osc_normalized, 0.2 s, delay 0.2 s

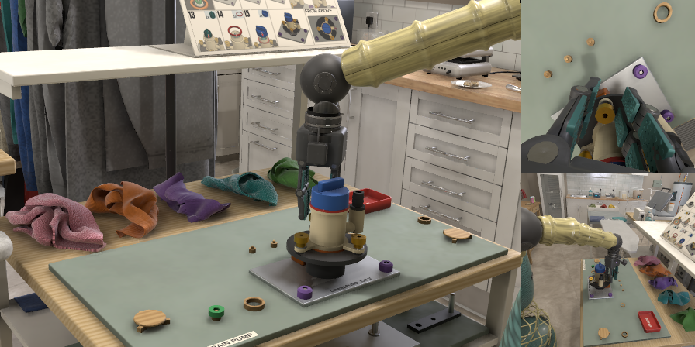R 669 -275 109, 0 0 -100, -88 -48 0, 32. Camera -42 660 533, 64 -71 -30, -73 -68 3

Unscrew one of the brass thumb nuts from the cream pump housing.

[0.023, 0.008, -0.001, 0.004, -0.002, 0.355, 0.72]
